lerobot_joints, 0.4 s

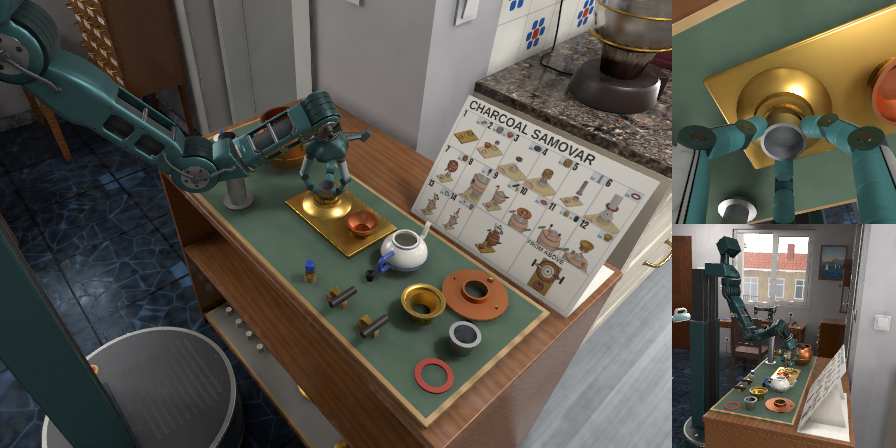R joints 28 34 82 37 -97 124, 549 -175 82, 0 1 -100, -78 -63 -1, 36, tips 0 -26 152, 22 13 152, -23 13 152. Torso joints 633. Base. Camera -19 -886 778, 48 57 -67, 77 -64 0
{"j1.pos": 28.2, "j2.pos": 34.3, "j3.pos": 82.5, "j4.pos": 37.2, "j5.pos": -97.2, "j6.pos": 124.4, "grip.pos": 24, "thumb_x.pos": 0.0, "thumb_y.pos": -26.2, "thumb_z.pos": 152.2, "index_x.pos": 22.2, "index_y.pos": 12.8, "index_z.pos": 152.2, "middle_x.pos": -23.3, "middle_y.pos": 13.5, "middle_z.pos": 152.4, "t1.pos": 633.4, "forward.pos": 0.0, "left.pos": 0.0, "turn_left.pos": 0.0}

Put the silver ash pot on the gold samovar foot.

{"j1.pos": 28.3, "j2.pos": 33.3, "j3.pos": 80.7, "j4.pos": 37.0, "j5.pos": -95.1, "j6.pos": 122.7, "grip.pos": 14, "thumb_x.pos": 0.0, "thumb_y.pos": -18.8, "thumb_z.pos": 148.9, "index_x.pos": 13.2, "index_y.pos": 6.8, "index_z.pos": 148.2, "middle_x.pos": -14.2, "middle_y.pos": 7.4, "middle_z.pos": 148.9, "t1.pos": 633.4, "forward.pos": 0.0, "left.pos": 0.0, "turn_left.pos": 0.0}
